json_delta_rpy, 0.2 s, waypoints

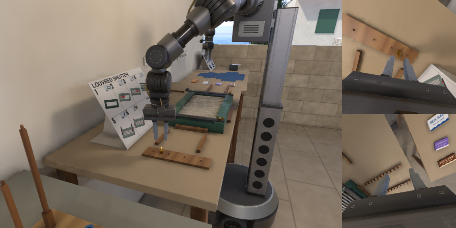R 371 -472 240, 0 0 -100, -29 -96 0, 54. L 309 716 83, -1 0 -100, 97 24 -1, 25. Base. Camera 31 1357 446, 32 -87 -37, -94 -35 0

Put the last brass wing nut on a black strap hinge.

{"right": {"position": {"x": 0.8, "y": 0.6, "z": -0.1}}, "left": {"position": {"x": -0.8, "y": -2.5, "z": -28.5}, "rotation": {"roll": 0.0, "pitch": -0.2, "yaw": 6.3}}, "base": {"forward": -0.2, "left": 0.0, "turn_left": 0.0}}
